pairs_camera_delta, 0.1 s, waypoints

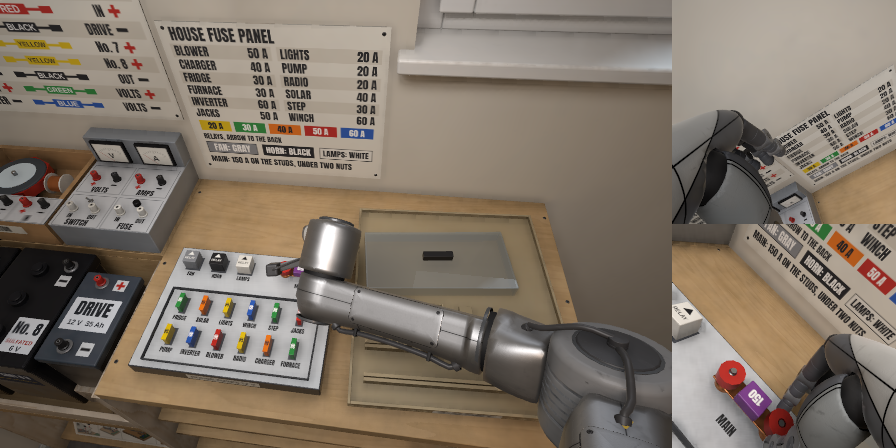R -35 87 780, 2 66 75, -14 -74 65, 10, tips 15 32 134, 16 70 136, 7 47 76, -11 44 67. L -243 -268 359, 3 65 76, -2 76 -65, 104, tips 9 10 133, 25 -112 135, 7 -113 135, -11 -113 131. Base. Camera 711, -3 -65 -76

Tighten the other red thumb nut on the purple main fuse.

R: position x=-2 y=+3 z=+0 rotation rx=+0.9 ry=+23.8 rz=+27.2 grip=-10 thumb thumb_x=+1 thumb_y=+14 thumb_z=-4 index index_x=+2 index_y=-17 index_z=-5 middle middle_x=+0 middle_y=+0 middle_z=-4 ring ring_x=+0 ring_y=+1 ring_z=-3 | L: position x=-1 y=+0 z=-1 rotation rx=+0.1 ry=+0.0 rz=+0.0 | base forward=+0 left=+1 turn_left=+0.0
